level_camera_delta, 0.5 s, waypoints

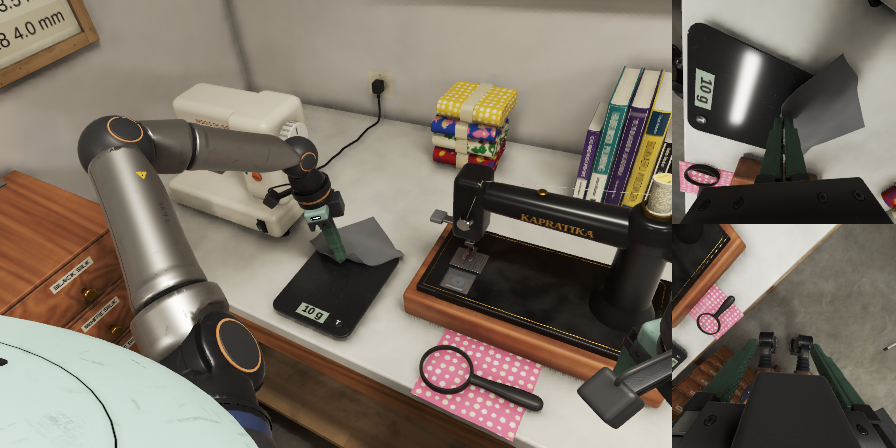R 198 438 172, 0 100 0, 22 0 -97, 80. L -85 664 671, 17 98 -2, 6 0 100, 2. Camera 1468, -9 66 75, 99 14 0

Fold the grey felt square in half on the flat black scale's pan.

R500500500500500500500 L496505399499476500498
